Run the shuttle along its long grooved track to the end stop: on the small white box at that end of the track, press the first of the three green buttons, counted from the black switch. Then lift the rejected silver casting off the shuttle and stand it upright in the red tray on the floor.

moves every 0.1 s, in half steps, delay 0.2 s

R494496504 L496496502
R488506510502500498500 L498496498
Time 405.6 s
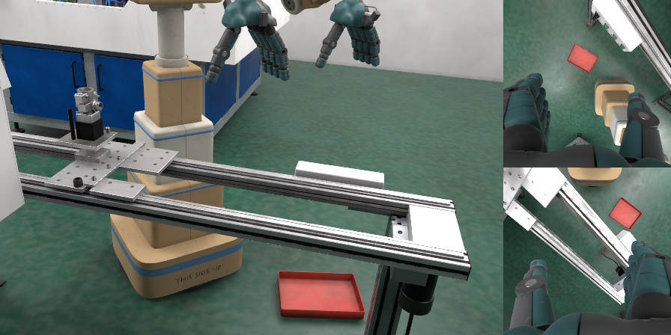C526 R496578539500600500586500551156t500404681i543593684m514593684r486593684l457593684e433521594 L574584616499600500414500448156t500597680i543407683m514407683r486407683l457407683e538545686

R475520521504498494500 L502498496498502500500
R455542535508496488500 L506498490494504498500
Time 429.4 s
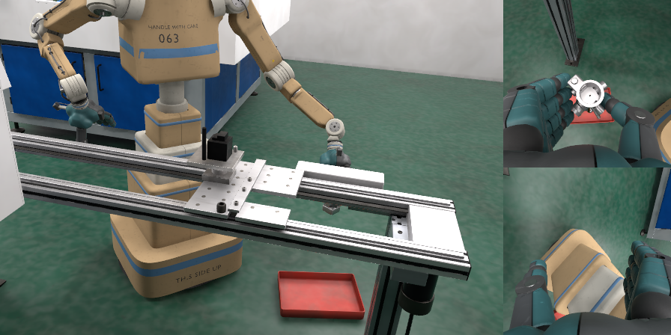C526 R348685668501590545519456588156t500404681i543593684m514593684r486593684l457593684e305590700 L585721634498577437400500503049t500534679i543460683m514460683r486459683l457460683e530629720

R498530500e498528496 L500528500e502534502
R498538500e502536496 L500536502e502540502
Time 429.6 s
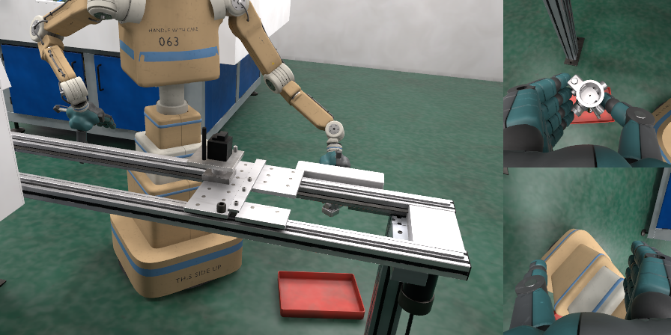C526 R348688669501589545519456588156t500404681i543593684m514593684r486593684l457593684e305592699 L585724634498578437400499503049t500534679i543460683m514460683r486459683l457460683e530632721

R500544500e506542498 L500542502e502542500
R500550502e510546500 L498548500500500500500e502544494
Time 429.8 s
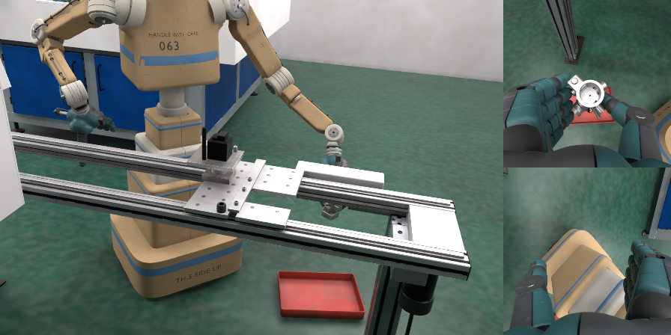C526 R348692669501589545519456588156t500404681i543593684m514593684r486593684l457593684e305596699 L585728635498578437400499503049t500534679i543460683m514460683r486459683l457460683e530637721

R498550502e508544500 L498546500e502544496
R498544502e502538496 L498540502e502544502
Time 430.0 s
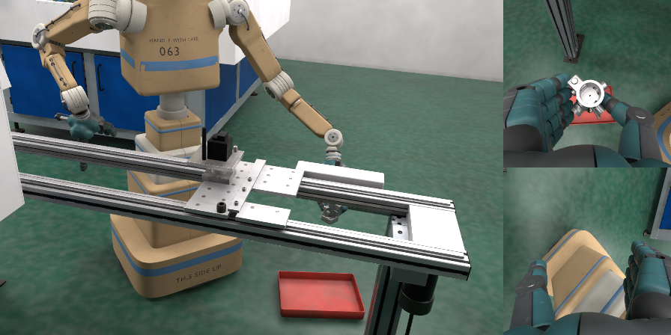C526 R348698669501589545519456588156t500404681i543593684m514593684r486593684l457593684e306601699 L585734635497578437400499503049t500534679i543460683m514460683r486459683l457460683e530641720

R498540500500500500500e500536494 L498538502e502544504
R498540502e500536494 L498538502e502544504
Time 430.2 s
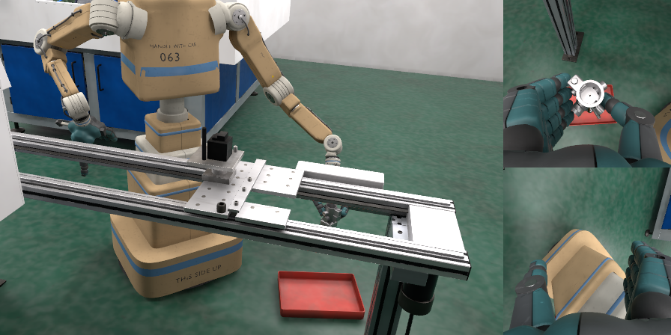C526 R348703669501589545519456588156t500404681i543593684m514593684r486593684l457593684e307605699 L585739635497578437400499503049t500534679i543460683m514460683r486459683l457460683e530646720

R498540502e500536494 L498538500e502544504
R498542502e500534494 L498538502e502544504
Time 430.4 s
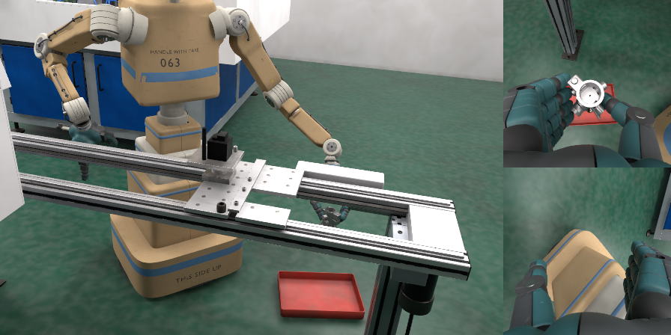C526 R348707669501589545519456588156t500404681i543593684m514593684r486593684l457593684e307609699 L584744635497578437400499503049t500534679i543460683m514460683r486459683l457460683e530651721

R498542500500500500500e502536494 L498540502e502544502
R498542500e504538494 L500540500e502542500
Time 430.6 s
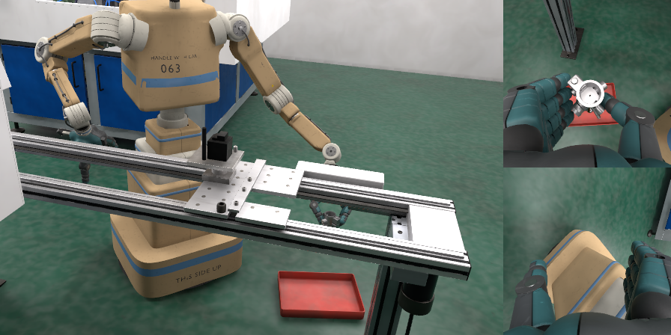C526 R348712669501589545519456588156t500404681i543593684m514593684r486593684l457593684e307612698 L584749635497578437400499503049t500534679i543460683m514460683r486459683l457460683e530656721

R498540500e502534494 L500538500500500500500e502542500
R498538502e500530494 L498534500e502542504
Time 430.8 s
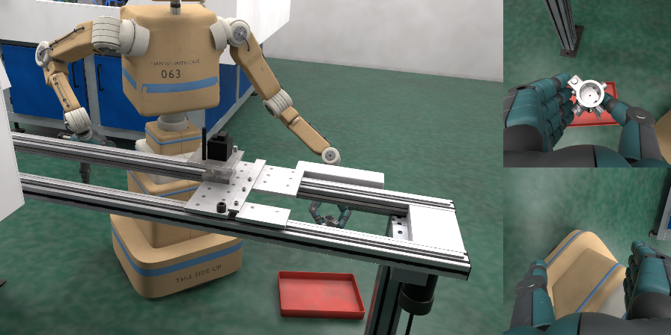C526 R348717669501589545519456587156t500404681i543593684m514593684r486593684l457593684e307616698 L584754635497578437400499503049t500534679i543460683m514460683r486459683l457460683e531661721

R498540502e502532494 L498536502e502542504
R498540500e504534494 L498538502e502542502
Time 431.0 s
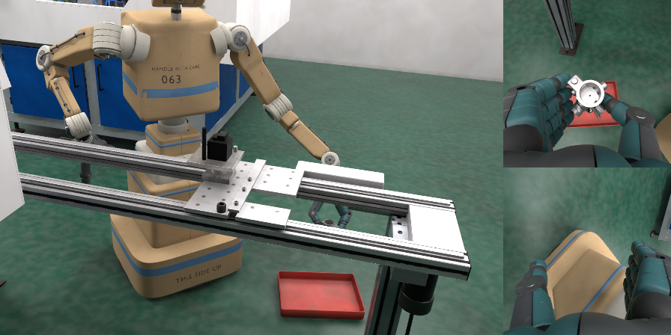C526 R348721669501589545519455587156t500404681i543593684m514593684r486593684l457593684e308620697 L584758635497578437400499503049t500534679i543460683m514460683r486459683l457460683e531665722

R498540500e504534494 L500536500e504540502
R498538500e502532492 L500534500e504540502
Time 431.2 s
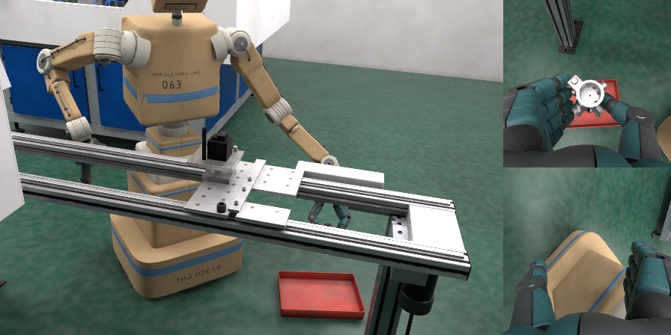C526 R348726669501589545519456587156t500404681i543593684m514593684r486593684l457593684e308623697 L584763635497578437400499503049t500534679i543460683m514460683r486459683l457460683e531670722

R498538500e502530492 L500536502e504540504
R500538500500500500500e502530492 L498536502e504542504
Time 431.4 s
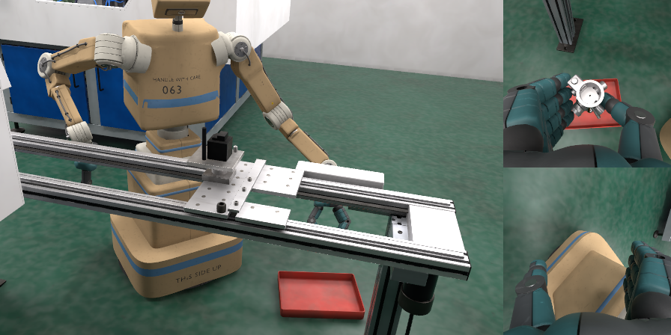C526 R348730669501589545519455587156t500404681i543593684m514593684r486593684l457593684e308626696 L584767635497578437400499503049t500534679i543460683m514460683r486459683l457460683e532674722

R500542500e504534492 L498538500e504542504
R498540500e504532492 L498536500t500475493l500513498e504542504
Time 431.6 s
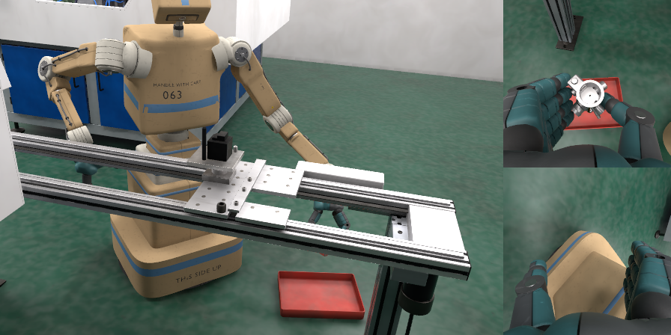C526 R348734669501589545519455587156t500404681i543593684m514593684r486593684l457593684e309630696 L584772635497578437400499503049t500534679i543460683m514460683r486459683l457460683e532679723

R498538502e502528492 L498534500e504540504
R498538502e504530492 L500536502e504540502
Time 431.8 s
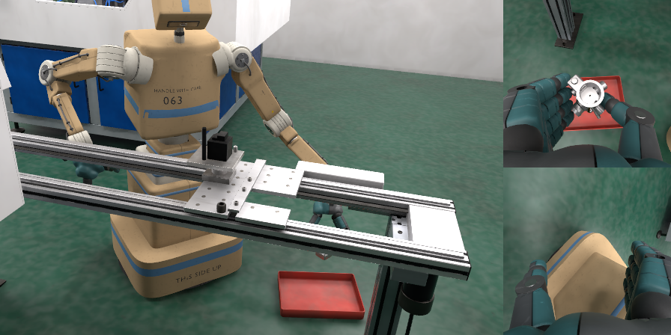C526 R348739669501589545519455587156t500404681i543593684m514593684r486593684l457593684e309633695 L584776635497578437400499503049t500534679i543460683m514460683r486459683l457460683e532683723

R500538500e504530492 L500538502e504540502
R500540500e504530492 L500536500e504540502
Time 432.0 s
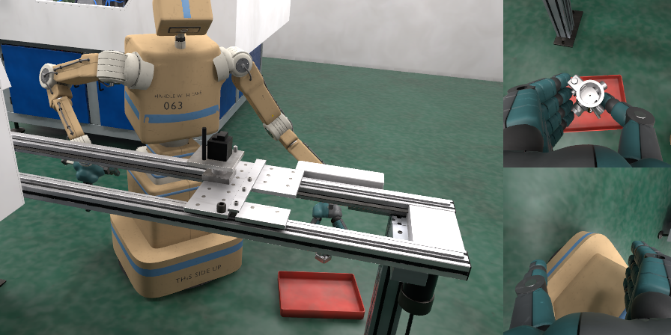C526 R348743669501589545519455587156t500404681i543593684m514593684r486593684l457593684e310636694 L584781635497578437400499503049t500534679i543460683m514460683r486460683l457460683e533687724

R498542500e504532492 L498536500e504540502
R498542500e506532492 L500536500e504540502
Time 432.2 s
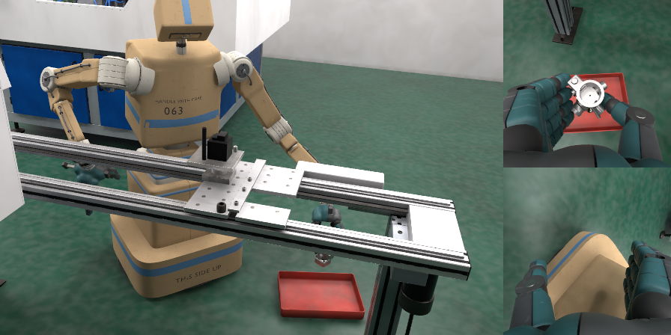C526 R348748669501589545519455587156t500404681i543593684m514593684r486593684l457593684e310639693 L584785635497578437400499503049t500534679i543460683m514460683r486460683l457460683e533692724

R500538500e504530490 L500536500e506540502
R500540502e506530490 L500536500500500500500e506540502
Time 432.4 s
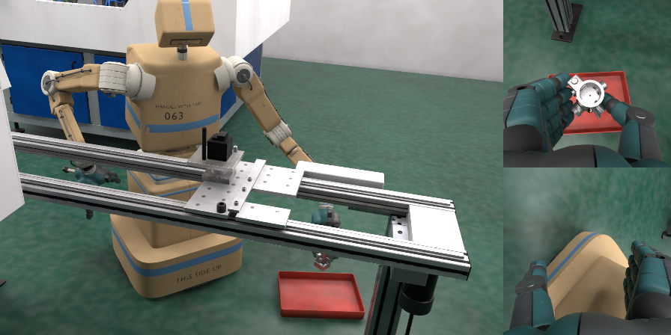C526 R348752669501589545519455587156t500404681i543593684m514593684r486593684l457593684e311643693 L584790635497578437400499503049t500534679i543460683m514460683r486460683l457460683e533696724

R498542502e506530490 L498538500e506540502
R498540500e504528490 L498536500e506540502
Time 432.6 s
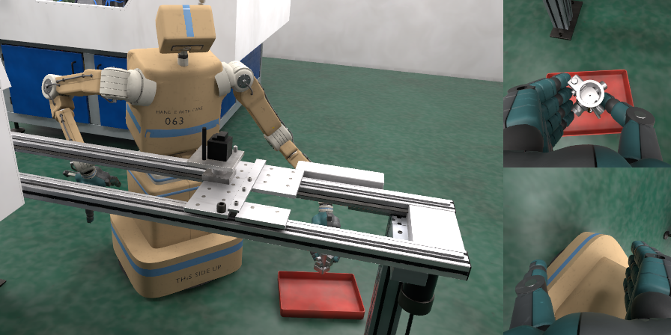C526 R348757669501589545519455587156t500404681i543593684m514593684r486593684l457593684e312646692 L584794635497578438400499503049t500534679i543460683m514460683r486460683l457460683e534700725

R500540500e506530490 L500536500e506540502
R500540500e506530490 L500536500e506540504
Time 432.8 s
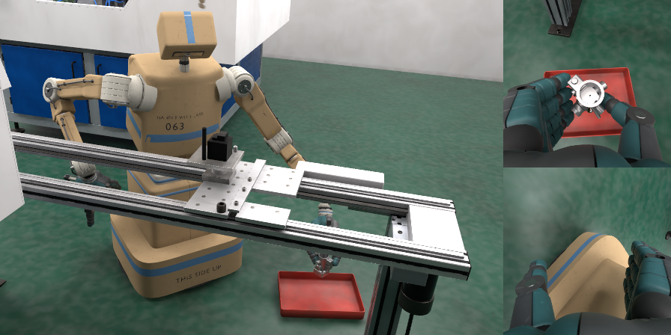C526 R348761669501589545519455587156t500404681i543593684m514593684r486593684l457593684e312649691 L584799635497578438400499503049t500534679i543460683m514460683r486460683l457460683e535705725

R500542500e506530488 L500536498e506540504
R500538500e504526486 L500532498e508538506
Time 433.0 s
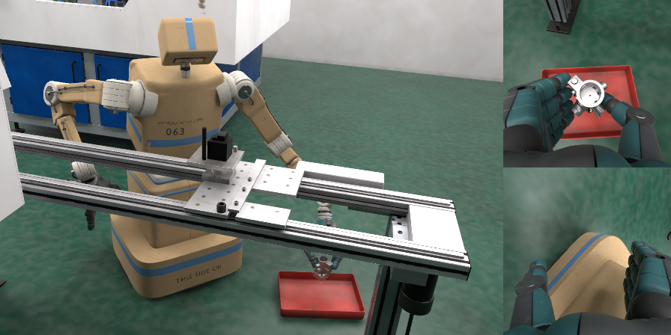C526 R348766669501589545519455587156t500404681i543593684m514593684r486593684l457593684e313652690 L584803635497578438400499503049t500534679i543460683m514460683r486460683l457460683e535709726

R500534498e500520484 L500526500e508536510
R500526498e500516486 L500518500498500498500e508528508
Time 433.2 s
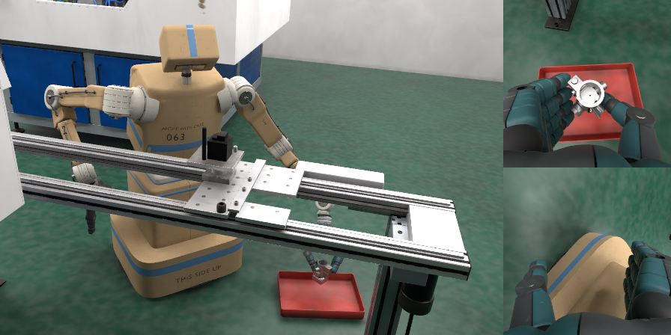C526 R348770669501589545519455587156t500404681i543593684m514593684r486593684l457593684e314655689 L584807635497578438400499503049t500534679i543460683m514460683r486460683l457460683e536713726

R500518500498500498500e502512492 L502512498e504518502
R500512500e502508498 L500504496e502512496
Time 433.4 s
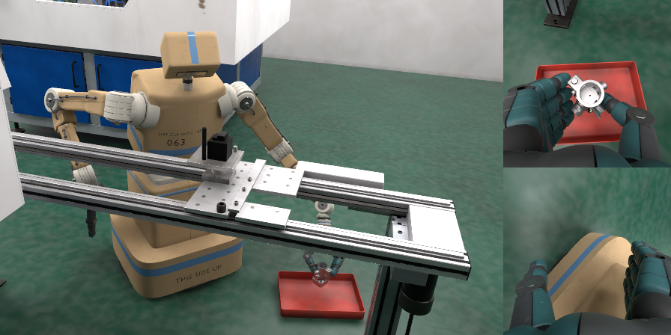C526 R348773669501589545519455587156t500404681i543593684m514593684r486593684l457593684e314657687 L584810635498578437400499503049t500534679i543460683m514460683r486460683l457460683e537716728

R498506500 L500500498
hold
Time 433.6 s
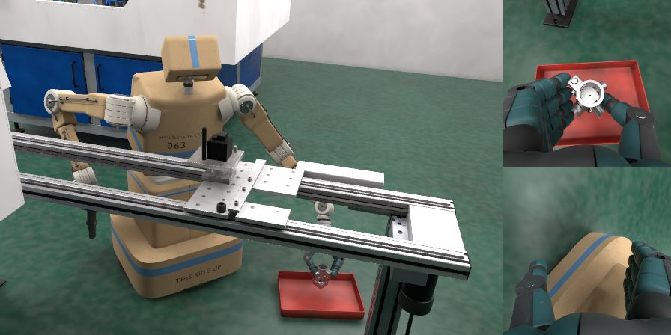C526 R348775669502589545519456588156t500404681i543593684m514593684r486593684l457593684e314657687 L585811634498578437400500503049t500534679i543460683m514460683r486460683l457460683e537717728

hold
hold
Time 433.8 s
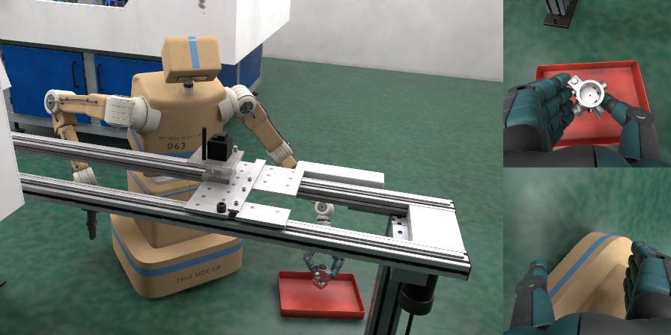C526 R348775668502590545519456588156t500404681i543593684m514593684r486593684l457593684e314657687 L585811634498578437400500503049t500534679i543460683m514460683r486460683l457460683e537718728

L498516500
L498536500
L500552502
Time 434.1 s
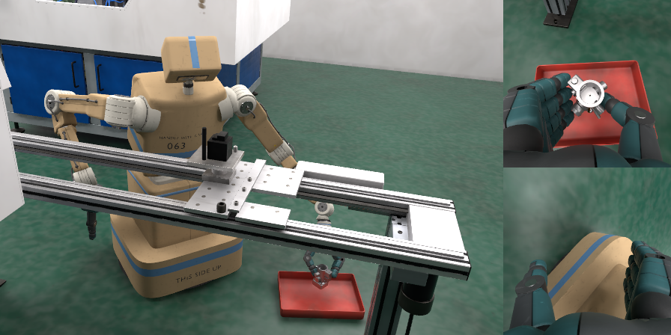C526 R348775669502590545519456588156t500404681i543593684m514593684r486593684l457593684e314657687 L585811634498578437400500503049t500534679i543460683m514460683r486460683l457460683e537718726

L502554502
L500548502
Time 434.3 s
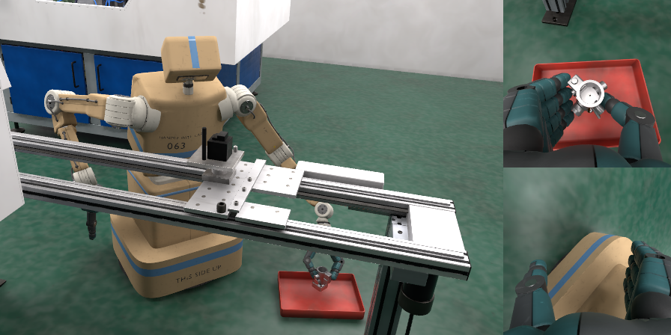C526 R348775669502590545519456588156t500404681i543593684m514593684r486593684l457593684e314657687 L585817634498578437400500503049t500534679i543460683m514460683r486460683l457460683e536721722

L498534502
L500520502
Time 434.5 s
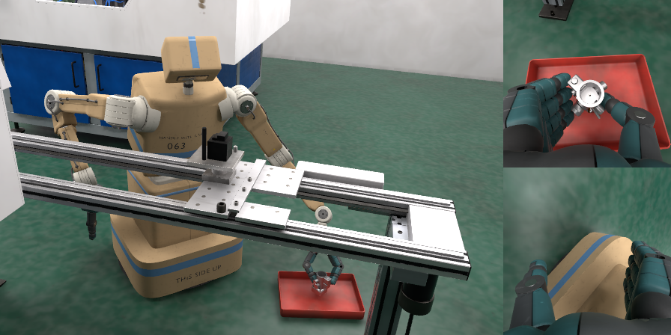C526 R348775668502590545519456588156t500404681i543593684m514593684r486593684l457593684e314657687 L585823634497577437400499503049t500534679i543460683m514460683r486460683l457460683e536722717

L500512502
L500508500
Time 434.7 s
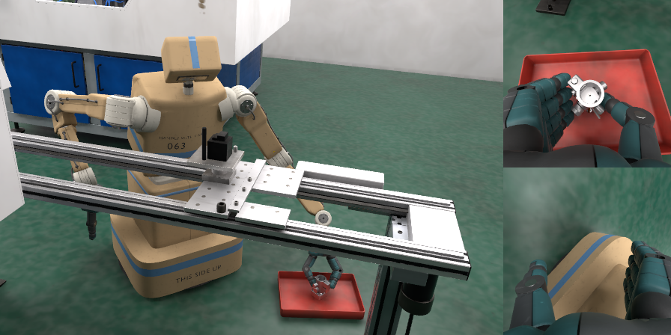C526 R348775668502590545519456588156t500404681i543593684m514593684r486593684l457593684e314657687 L585826634498577437400500503049t500534679i543460683m514460683r486460683l457460683e536723715

hold
L500504502
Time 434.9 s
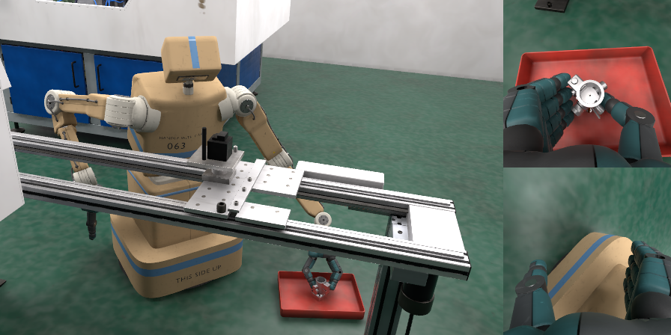C526 R348775668502590545519456588156t500404681i543593684m514593684r486593684l457593684e314657687 L585828634498577437400500503049t500534679i543460683m514460683r486460683l457460683e536724714

hold
hold
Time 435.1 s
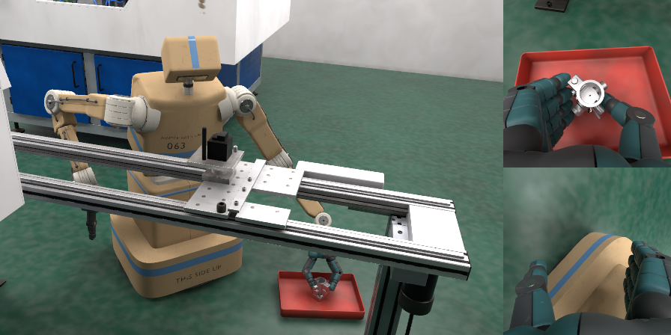C526 R348775669502590545519456588156t500404681i543593684m514593684r486593684l457593684e314657687 L585828634498577437400500503049t500534679i543460683m514460683r486460683l457460683e536724713

L498502502t500481496i500511498m500511498r500511498l500509499
Lt500494499i500504500m500504500r500504500l500503500
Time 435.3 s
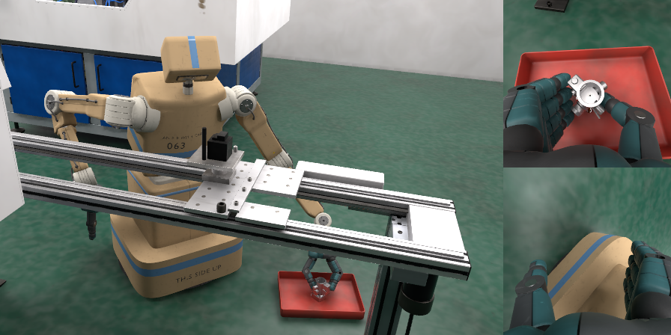C526 R348775669502589545519456588156t500404681i543593684m514593684r486593684l457593684e314658687 L585828634498577437400500503049t500534679i543460683m514460683r486460683l457460683e536724713

L498500502t500501500i500499500m500499500r500499500l500499500
L498498502t500501500i500499500m500499500r500499500l500499500
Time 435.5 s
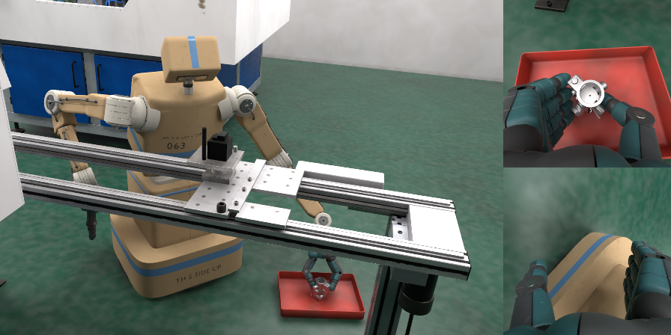C526 R348775669502589545519456588156t500404681i543593684m514593684r486593684l457593684e314658687 L585828634498578437400500503049t500535679i543460683m514460683r486460683l457460683e536724714

L498492502t500501500i500498500m500498500r500498500l500498500
L498484502t500502500i500498500m500498500r500498500l500498500
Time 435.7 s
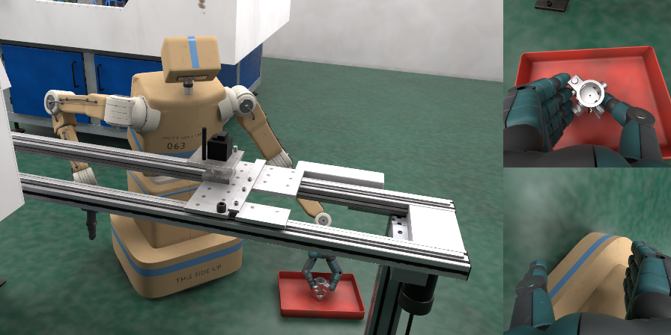C526 R348775669502589545519456588156t500404681i543593684m514593684r486593684l457593684e314658687 L585828634498578437400500503052t500536680i543458683m514458683r486458683l457458683e536724714

L500468502t500507500i500494500m500494500r500494500l500495500
L500452500t500518500i500488500m500488500r500487500l500490500
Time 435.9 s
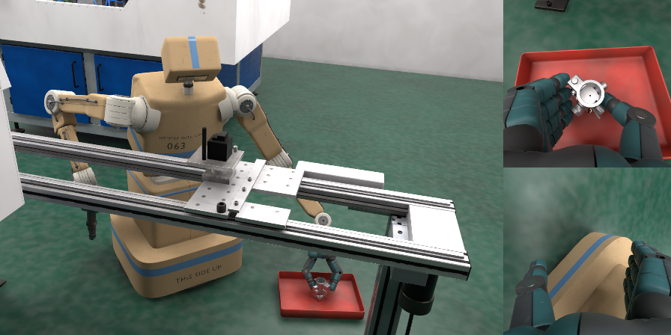C526 R348775668502589545519456588156t500404681i543593684m514593684r486593684l457593684e314657687 L585827634498578437400500503054t500537680i543457683m514457683r486457683l457457683e535723715

L500434502t500526500i500485500m500483500r500483500l500485500
L500420504t500525500i500483500m500482500r500482500l500483500
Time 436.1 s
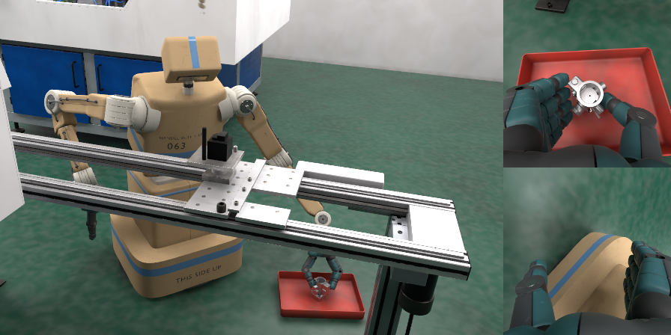C526 R348775668502590545519456588156t500404681i543593684m514593684r486593684l457593684e314657687 L585824634498578437400500503060t500540680i543454683m514454683r486454683l457454683e536722719

L500404510t500521500i500482500m500482500r500482500l500483500
L500394516t500518500i500482500m500482500r500482500l500482500
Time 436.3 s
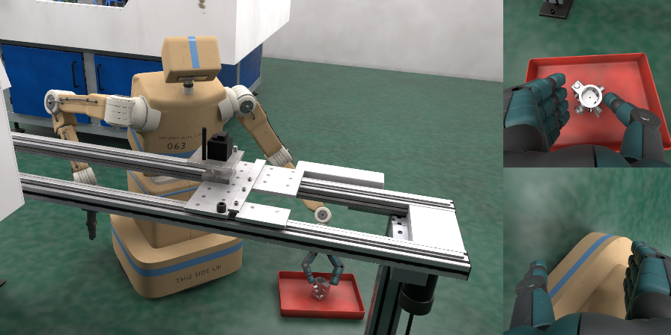C526 R348775669502590545519456588156t500404681i543593684m514593684r486593684l457593684e314657687 L585817635498578437400500503084t500554680i543444684m514444684r486444684l457444684e537719726

L499390526t500518500i500484500m500484500r500484500l500484500
L499392532t500518500i500482500m500482500r500482500l500482500
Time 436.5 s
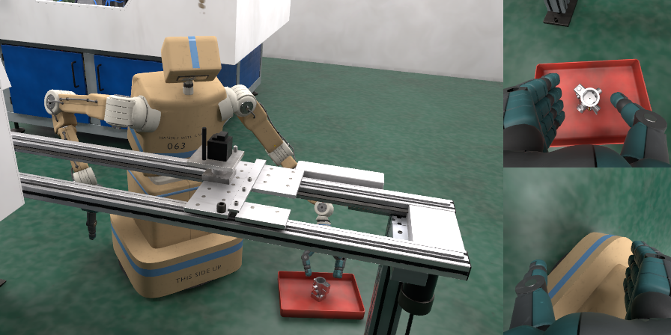C526 R348775669502590545519456588156t500404681i543593684m514593684r486593684l457593684e314657687 L585806636499578437400500503106t500565680i543434684m514434684r486434684l457434684e539713734

L499406530t500520500i500487501m500487501r500487501l500487501
L499424526t500516501i500493501m500493501l500486500
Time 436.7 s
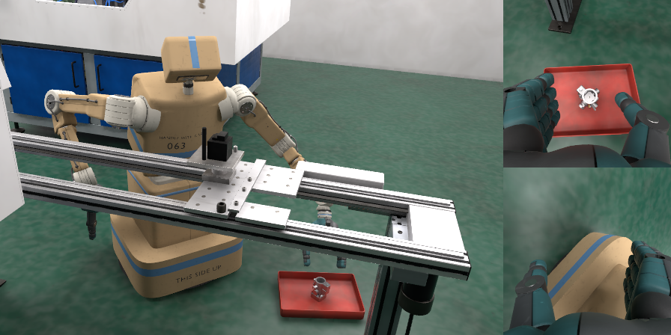C526 R348775669502590545519456588156t500404681i543593684m514593684r486593684l457593684e314657687 L585795639499578438400501503126t500575681i543423684m514423684r486423684l457423684e543704742

L499444518t500510501i500493500m500493500r500493500l500493500
L500460512t500505500i500494499m500494499r500494499l500494499
